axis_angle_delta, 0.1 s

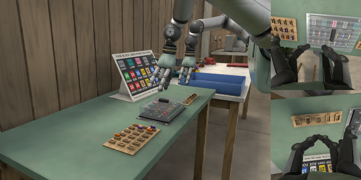R 416 -269 104, 2 12 -99, 18 98 12, 0, tips 0 -2 142, 23 87 141, 0 8 147, -23 78 145. L 474 81 149, 11 8 -99, -16 -98 -10, 32, tips 0 25 145, 23 -96 134, 0 -24 147, -23 -98 133. Base. Camera 262 951 373, 36 -90 -26, -93 -37 -1

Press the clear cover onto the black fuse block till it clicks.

right position: 0.0 0.0 0.0; rotation: -1.00 -0.02 -0.05 0.1; thumb: 0.0 1.9 -1.1; index: 0.0 0.2 -0.2; middle: 0.0 -3.5 -2.3; ring: 0.0 0.1 0.0
left position: -0.6 3.7 0.9; rotation: 0.40 0.92 0.00 3.6; gripper: 3.4; thumb: 0.0 0.1 0.0; index: 0.0 -0.5 -0.3; middle: 0.0 0.0 0.0; ring: 0.0 -0.4 -0.4
base: 0.0 0.0 0.0
